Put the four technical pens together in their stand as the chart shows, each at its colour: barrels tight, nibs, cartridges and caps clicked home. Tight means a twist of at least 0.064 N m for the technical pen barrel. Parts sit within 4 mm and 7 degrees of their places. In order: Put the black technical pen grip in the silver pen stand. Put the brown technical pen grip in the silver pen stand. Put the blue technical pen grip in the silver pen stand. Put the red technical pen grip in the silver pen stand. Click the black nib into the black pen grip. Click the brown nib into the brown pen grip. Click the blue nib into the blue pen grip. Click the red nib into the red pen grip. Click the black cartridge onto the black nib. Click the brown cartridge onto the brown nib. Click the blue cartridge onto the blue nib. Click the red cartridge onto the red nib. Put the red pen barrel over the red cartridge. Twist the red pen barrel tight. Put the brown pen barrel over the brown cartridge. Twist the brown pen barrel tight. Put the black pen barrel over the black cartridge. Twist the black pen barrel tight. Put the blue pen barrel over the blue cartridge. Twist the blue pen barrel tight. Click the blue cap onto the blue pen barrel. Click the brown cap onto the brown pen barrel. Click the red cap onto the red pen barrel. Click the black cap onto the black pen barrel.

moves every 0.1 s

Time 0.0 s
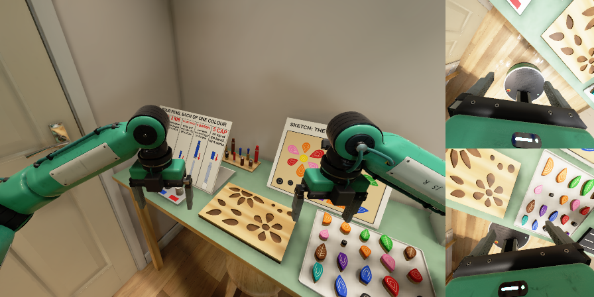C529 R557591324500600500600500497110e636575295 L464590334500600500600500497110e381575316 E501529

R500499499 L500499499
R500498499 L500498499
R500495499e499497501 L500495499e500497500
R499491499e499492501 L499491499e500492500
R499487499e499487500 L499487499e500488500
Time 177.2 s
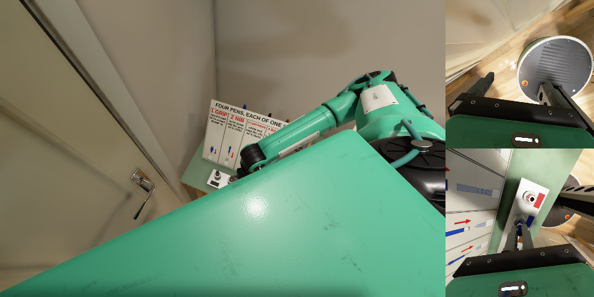C560 R524685314500600496513496401011e603590343 L425747220500600500590500543110e427632149 E474560

R501499499
hold
hold
hold
hold
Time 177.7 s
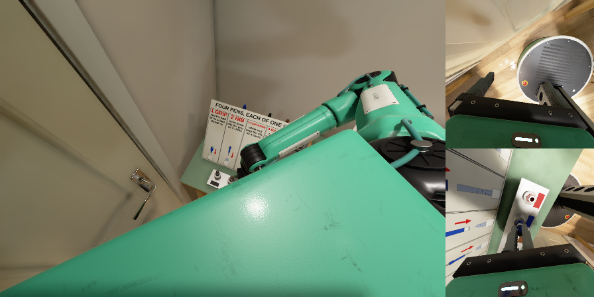C560 R524685313500600496513496401011e603590343 L425747220500600500590500543110e427632148 E474560

R501500499500500500514
R501500499500500499510
hold
R500499499502500500500
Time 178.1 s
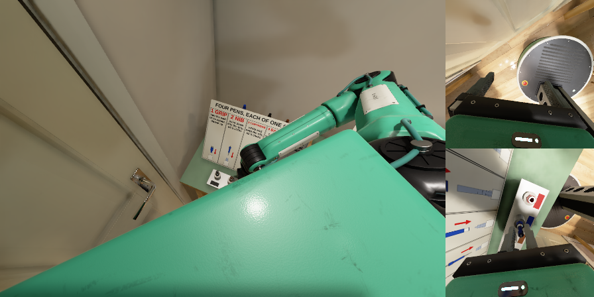C560 R524685313500600496513496401021e603590343 L425747219500600500590500543110e426632148 E474560

R500499498504501500500
hold
hold
R500499500501500500500
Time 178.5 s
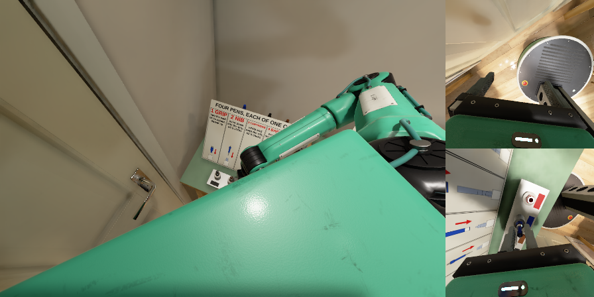C560 R524685313501600499512499401021e603591343 L425747220500600500590500543110e426632148 E474560

hold
hold
R500496499500500500496
R499493499500499500500
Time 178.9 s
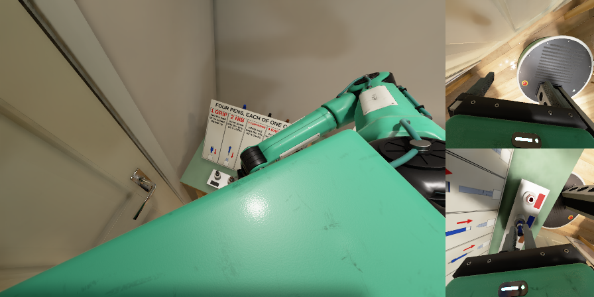C560 R524684313500600500512500401017e603591343 L425747219500600500590500543110e427632148 E474560

R499494499
hold
hold
R500499499500500500496
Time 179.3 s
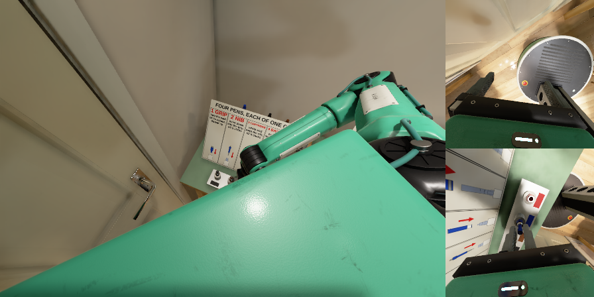C560 R524683313501600500513500401013e603591343 L425747219500600500590500543110e427632148 E474560

hold
R500499499500500500497
hold
R500500499500500500497
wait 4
R500500500
hold
R500500501
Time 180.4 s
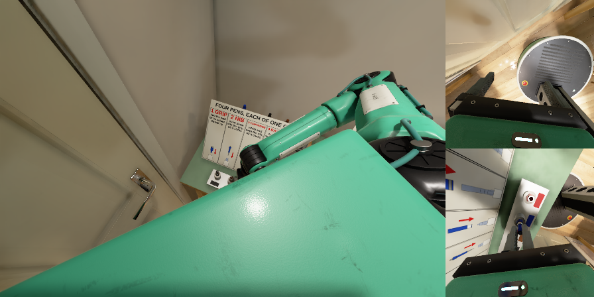C560 R524683313501600499513499401011e603590343 L425747220500600500590500543110e426632149 E474560

hold
R499501500
hold
R499500499
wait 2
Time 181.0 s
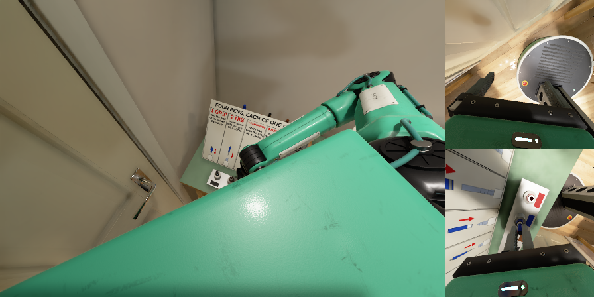C560 R524683313501600499513499401011e602591343 L425747220500600500590500543110e426632149 E474560

R500500500
R500500501
R501500501
hold
R502501500
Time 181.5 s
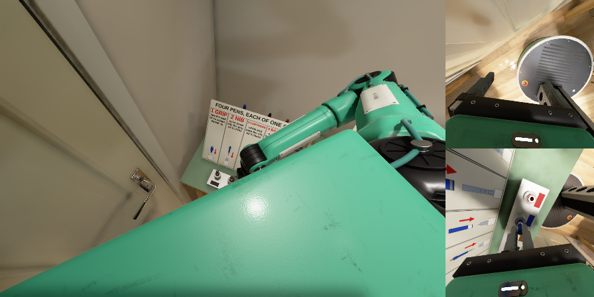C560 R524683314501600499513499401011e603590343 L425747220500600500590500543110e427632149 E474560

R502500499
R502500498
R500501498
hold
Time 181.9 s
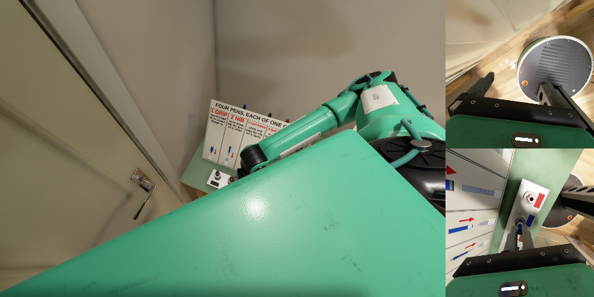C560 R524683313500600500513499401011e603590343 L425747220500600500590500543110e427632149 E474560

R500500499
R500500499
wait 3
R500500500
hold
hold
R500500501
hold
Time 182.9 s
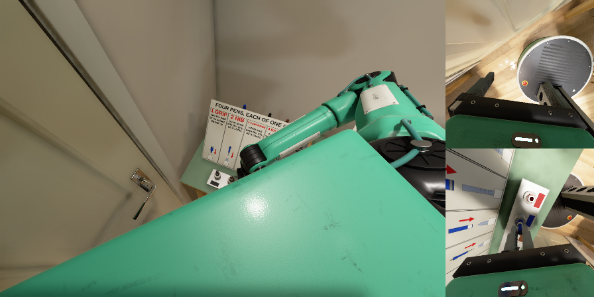C560 R524683314501600499513499401011e603590343 L425747220500600500590500543110e426632149 E474560

hold
R500499501
R500500501
hold
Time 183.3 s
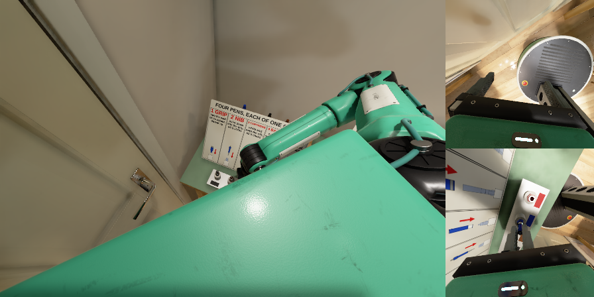C560 R524683314501600499513499401011e603590343 L425747220500600500590500543110e426632149 E474560

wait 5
R500499501
hold
R499500501
R499500501
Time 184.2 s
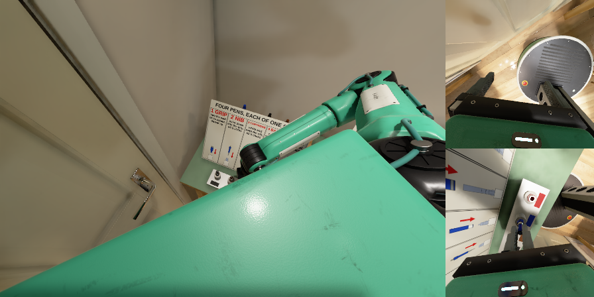C560 R524683314501600499513499401011e603590343 L425747220500600500590500543110e426632149 E474560

R499500502
hold
hold
R500499502
hold
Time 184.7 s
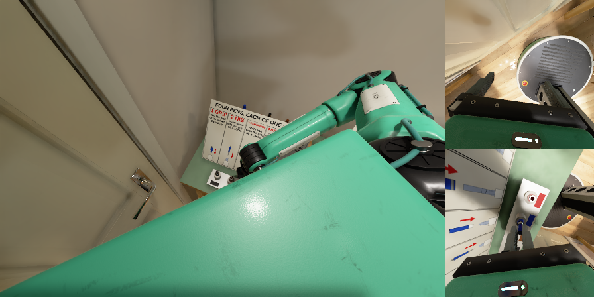C560 R524683314501600499513499401011e603590343 L425747220500600500590500543110e426632149 E474560

hold
R499500501501500501506
hold
hold
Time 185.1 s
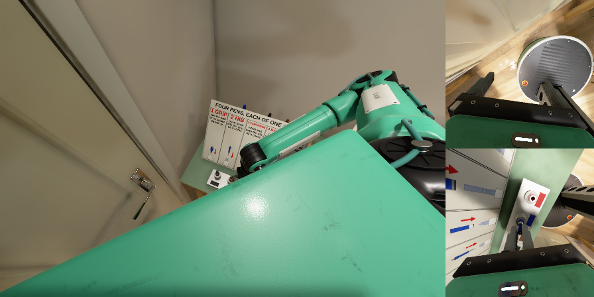C560 R524683314500600499513499401011e603590343 L425747220500600500590500543110e426632149 E474560

R500500501501500500500
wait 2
R500500500
hold
R500500499
R501500498
R501500497
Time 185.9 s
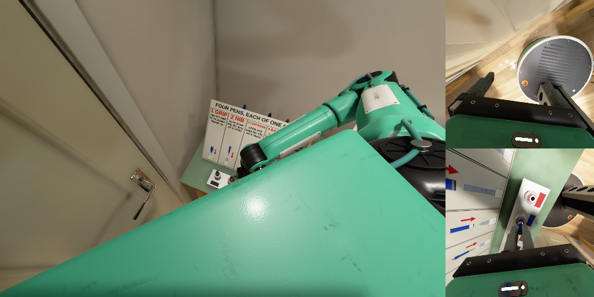C560 R524683314500600499513499401011e603590343 L425747220500600500590500543110e427632149 E474560

R501500497
R501500497
R501500497
R501500497
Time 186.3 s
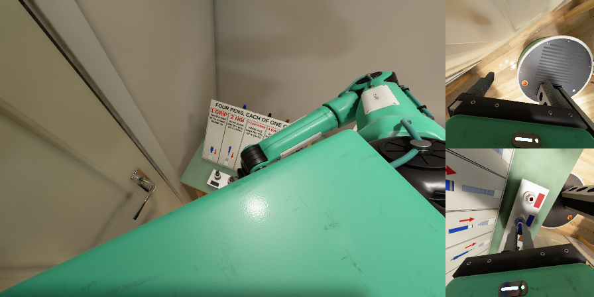C560 R524683313500600500513500401011e603590343 L425747220500600500590500543110e427632148 E474560

hold
R501500498
R501500497
hold
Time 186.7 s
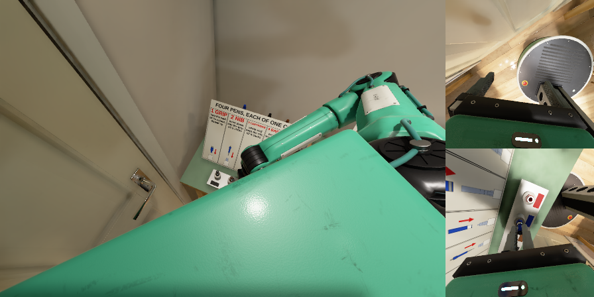C560 R524683313500600500513500401011e604591342 L425747219500600500590500543110e427632148 E474560

R501500497
hold
R501500497
R501500497
